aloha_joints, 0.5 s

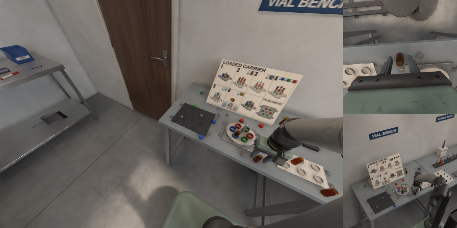R joints -4 5 -12 128 1 47 -10, 396 -50 32, 0 0 -100, 0 100 0, 41. Torso joints 405. Base. Camera 2 191 557, 60 35 -72, 50 -86 0
[-0.067, 0.084, -0.215, 2.233, 0.026, 0.823, -0.166, 0.37, 0.405, 0.000, 0.000, 0.000]

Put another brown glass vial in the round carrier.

[-0.068, 0.082, -0.215, 2.232, 0.025, 0.826, -0.166, 0.13, 0.405, 0.000, 0.000, 0.000]
